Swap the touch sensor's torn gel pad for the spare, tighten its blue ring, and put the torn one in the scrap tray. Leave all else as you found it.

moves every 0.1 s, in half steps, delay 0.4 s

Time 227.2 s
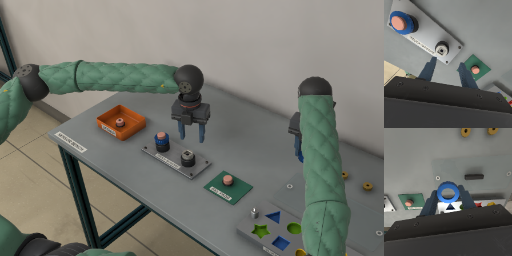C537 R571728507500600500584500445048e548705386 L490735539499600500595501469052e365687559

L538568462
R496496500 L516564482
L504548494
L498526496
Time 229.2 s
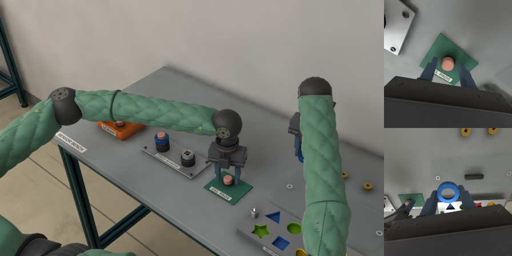C537 R571729506500600500584500445048e548705386 L514759518500600500595500469038e390700545

L497478499
L497458499
L496432500
L492414501
L481408512
L467412525
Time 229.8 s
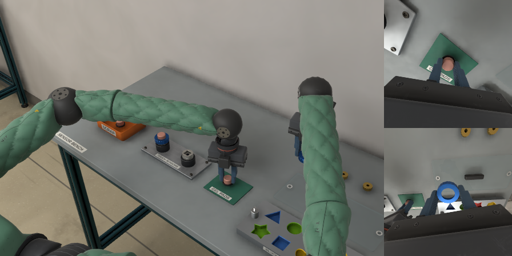C537 R571729507500600500584500445048e548705386 L515757518500600500595500469026e390699545

L446432542
L429456553e447480535
L418478564e439494545
L420490564e439506545
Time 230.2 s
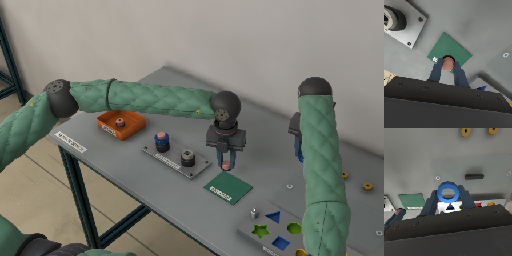C537 R571729506500600500584500445048e548705386 L513741519500600500595500469026e388691545

L423496560
L429496553
L445496540
L461496527
